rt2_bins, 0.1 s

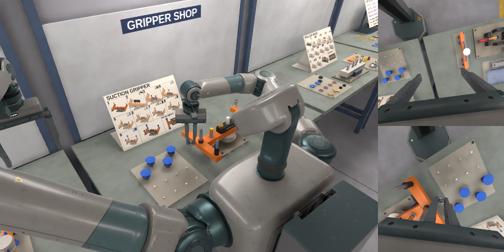R 544 -100 147, 1 0 -100, 57 82 1, 19. L 544 472 375, 0 0 -100, 0 100 0, 128. Base. Camera -193 397 887, 67 -44 -59, -56 -83 -2

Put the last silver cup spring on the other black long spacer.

0 118 119 138 128 128 128 255 128 128 128 128 128 128 0 128 128 128
